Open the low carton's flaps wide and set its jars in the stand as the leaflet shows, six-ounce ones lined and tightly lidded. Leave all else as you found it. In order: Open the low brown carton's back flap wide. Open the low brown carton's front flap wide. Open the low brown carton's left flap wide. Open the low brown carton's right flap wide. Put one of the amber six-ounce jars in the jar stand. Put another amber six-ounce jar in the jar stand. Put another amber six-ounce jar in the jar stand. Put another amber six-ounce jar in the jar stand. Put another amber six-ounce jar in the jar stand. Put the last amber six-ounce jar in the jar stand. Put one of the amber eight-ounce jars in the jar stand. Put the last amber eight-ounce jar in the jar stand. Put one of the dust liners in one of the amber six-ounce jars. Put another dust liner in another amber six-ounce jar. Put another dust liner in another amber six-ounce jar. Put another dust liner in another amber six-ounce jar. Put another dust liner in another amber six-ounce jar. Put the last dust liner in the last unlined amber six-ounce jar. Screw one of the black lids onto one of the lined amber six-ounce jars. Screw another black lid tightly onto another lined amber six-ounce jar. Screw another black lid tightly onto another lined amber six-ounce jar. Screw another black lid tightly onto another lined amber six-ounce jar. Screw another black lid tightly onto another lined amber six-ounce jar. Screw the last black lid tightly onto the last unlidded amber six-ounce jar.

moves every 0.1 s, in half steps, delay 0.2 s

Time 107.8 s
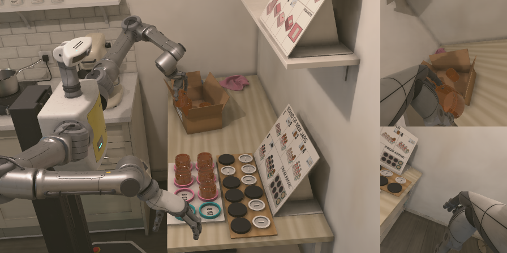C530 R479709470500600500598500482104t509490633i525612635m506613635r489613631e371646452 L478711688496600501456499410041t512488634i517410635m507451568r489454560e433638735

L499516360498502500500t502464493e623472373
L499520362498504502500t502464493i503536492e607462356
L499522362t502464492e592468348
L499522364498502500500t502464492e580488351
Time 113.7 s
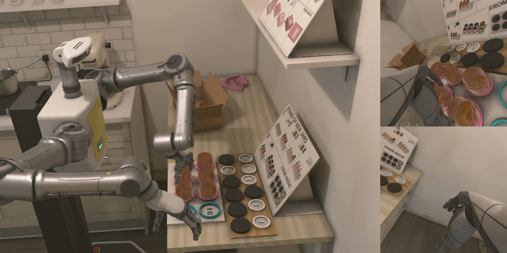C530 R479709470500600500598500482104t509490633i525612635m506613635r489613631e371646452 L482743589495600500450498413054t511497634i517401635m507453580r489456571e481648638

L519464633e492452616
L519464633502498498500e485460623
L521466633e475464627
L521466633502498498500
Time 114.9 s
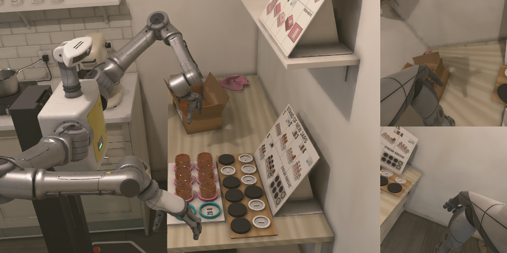C530 R479709470500600500598500482104t509490633i525612635m506613635r489613631e370646452 L495722670498600500452499412054t511497634i517401635m507453580r489456571e452629715

L521494639
L521498637502498498500
L519502637502498496500
L519512637
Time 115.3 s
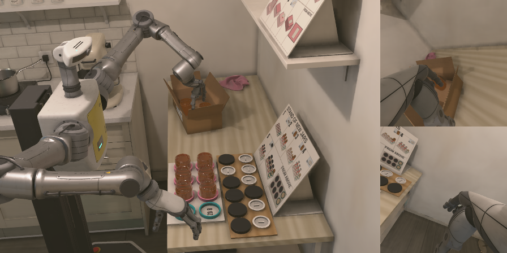C530 R479709470500600500598500482104t509490633i525612635m506613635r489613631e371646452 L499720694499600499452499412054t511497634i517401635m507453580r489456571e437632729

L521526633e449528536
L521540629502498498500e465526525
L521550625e479526519
L516560615e491526514
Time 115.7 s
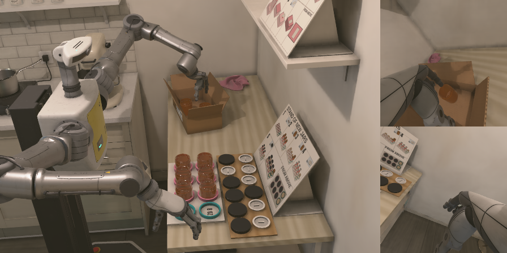C530 R479709470500600500598500482104t509490633i525612635m506613635r489613631e371646452 L503724722500600499453500412054t511497634i517401635m507453580r489456571e423638740

L514564600500500496500e504524508
L508566560
L503558524
L500536502
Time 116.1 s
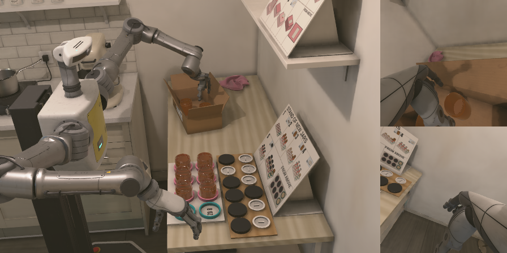C530 R479709470500600500598500482104t509490633i525612635m506613635r489613631e371646452 L507738745501600499453499412054t511497634i517401635m507453580r489456571e421644743

L498512498
hold
hold
hold
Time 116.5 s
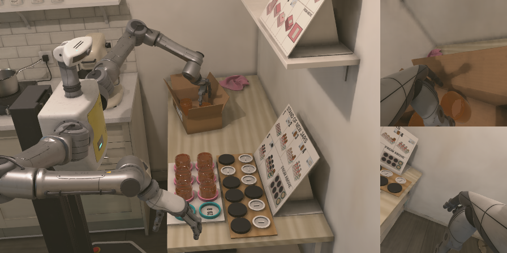C530 R479709470500600500598500482104t509490633i525612635m506613635r489613631e371646452 L507743745502600500453500411054t511497634i517401635m507453580r489456571e423646743

hold
L500498498
L500498498
L500498498
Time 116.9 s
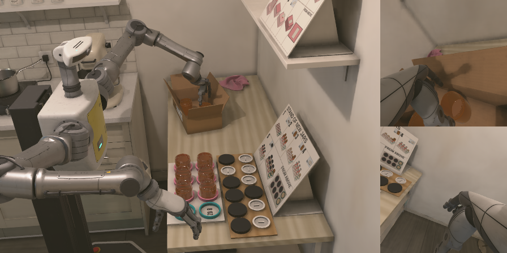C530 R479709470500600500598500482104t509490633i525612635m506613635r489613631e371646452 L507743745502600500453500411054t511497634i517401635m507453580r489456571e423646743

hold
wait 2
L496512500
L496526500
L496534500
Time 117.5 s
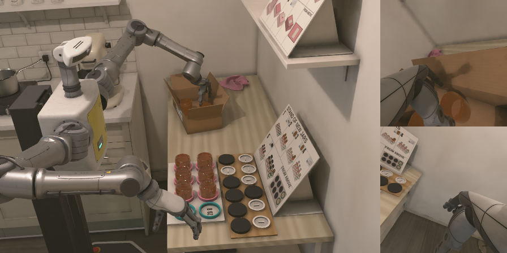C530 R479709470500600500598500482104t509490633i525612635m506613635r489613631e371646452 L507743745502600500453500411054t511497634i517401635m507453580r489456571e424646743

L498536500
L498536500
L498530500
L498516500
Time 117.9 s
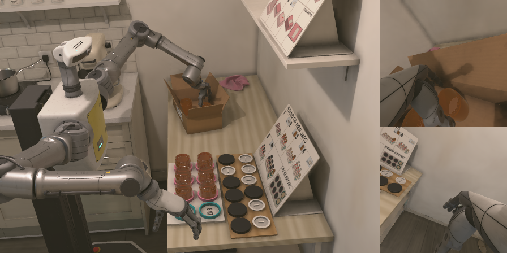C530 R479709470500600500598500482104t509490633i525612635m506613635r489613631e371646452 L507751745502600499453500412054t511497634i517401635m507453580r489456571e427648742

L498504500
hold
hold
hold
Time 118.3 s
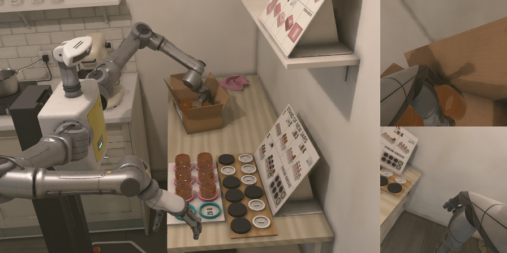C530 R479709470500600500598500482104t509490633i525612635m506613635r489613631e371646452 L507754745502600500453500411054t511497634i517401635m507453580r489456571e429649742

hold
Lt501496500i500504500
Lt501493500i500507500
Lt502490500i500510500
Lt500499500i500502500
Lt500489500i500511500m500500499r500500499
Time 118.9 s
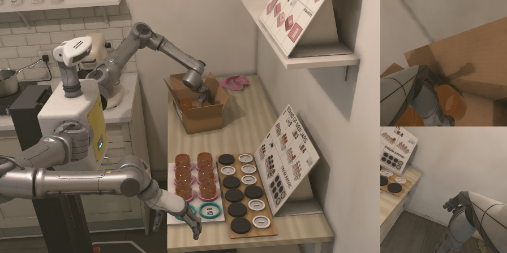C530 R479709470500600500598500482104t509490633i525612635m506613635r489613631e371646452 L507754745502600500453500411044t512491634i517408635m507453580r489456571e429649742

Lt502474497i502525497m500500497r500500497
Lt503461492i503537492m500500496
Lt503462492r500500497
L498486500t503461491i503538491m500500497r500500497
L498462500t503462491i504538491m500500497r500500497
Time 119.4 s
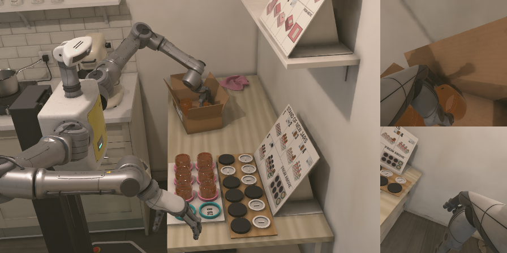C530 R479709470500600500598500482104t509490633i525612635m506613635r489613631e371646452 L507754745502600500453500411041t512489634i516410635m507453577r489456569e429649742

L498432500t503462491m500500497r500500497
L496406500t503462491m500500497r500499497
L498392492t503462492m500500497r500499497
L497388484t503462492m500500497r500499497
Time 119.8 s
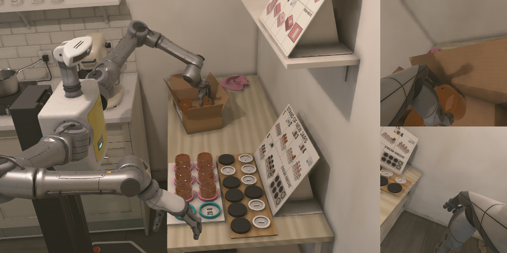C530 R479709470500600500598500482104t509490633i525612635m506613635r489613631e371646452 L507742745502600500453501411040t512488634i516410635m507453573r489456564e422646743

L498396458t502463492m500500497r500499498
L497408424500502502500t502463492i503537492m500499498r500499498
L498420396500504502500t502464492i503536492m500499498r500499499e519468481
L498426382500504500500t502464492m500499499e533462473
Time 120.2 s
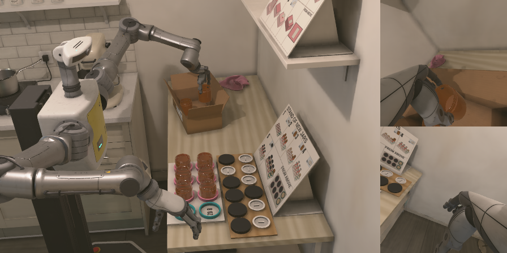C530 R479709470500600500598500482104t509490633i525612635m506613635r489613631e371646452 L507723739502600499453501412041t512488634i516410635m507453569r489455561e416643744

L497436374500504500500t502464493
L495452370500506502500t501465493i504535493
L495472366500508502500t501465493
L497488362500510502500t501465493e576464443
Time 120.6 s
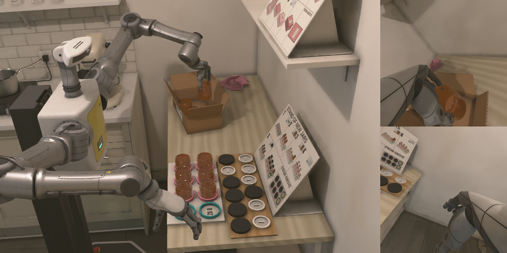C530 R479709470500600500598500482104t509490633i525612635m506613635r489613631e371646452 L507709715503600500451501413041t512488634i516410635m507452568r489454560e421636740

L497498360500510502500t501465493e582464433
L495504358498510502500t501464492i504536492e585468425
L495508360498510500500t501464492e585476419
L495512364498508500500t501464492e587482411
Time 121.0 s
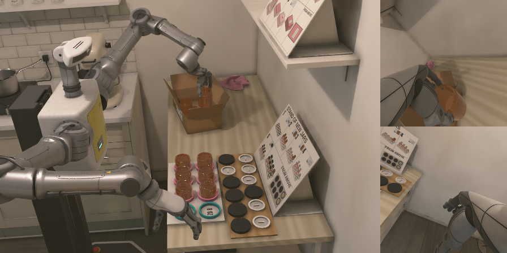C530 R479709470500600500598500482104t509490633i525612635m506613635r489613631e371646452 L507706687502600500445501416041t512488634i516410635m507452568r489454560e435629729

L495516364498508500500t501463493i502537492e584488403
L495516364498510500500t501463492e580492395
L495516364498510500500t502463492e574498391
L495516364498508500500t501463492i504537492e568502385
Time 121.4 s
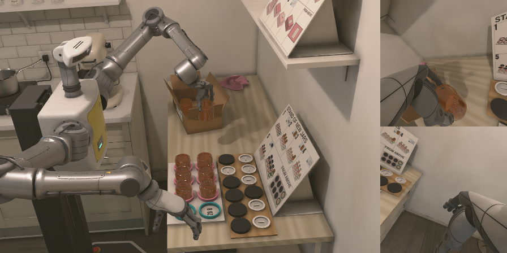C530 R479709470500600500598500482104t509490633i525612635m506613635r489613631e371646452 L506710655502600500439501421041t512488634i516410635m507452568r489454560e457624706

L495518366498508500500t501464492e560508382
L495516366498510500500t501464492i504536492e549512380
L495516366498510500500t501464492e543516378
L495516366498508500500t501464492e535520379
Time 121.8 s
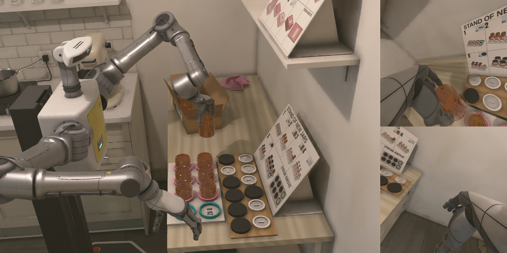C530 R479709470500600500598500482104t509490633i525612635m506613635r489613631e371646452 L506713629502600500435501424041t512488634i517410636m507452568r489454560e467624687

L495516366498508500500t501464492e527524377
L495516366498510500500t501463492i502537492
L495514366498510498500t501463492
L497516366498510498500t501464492
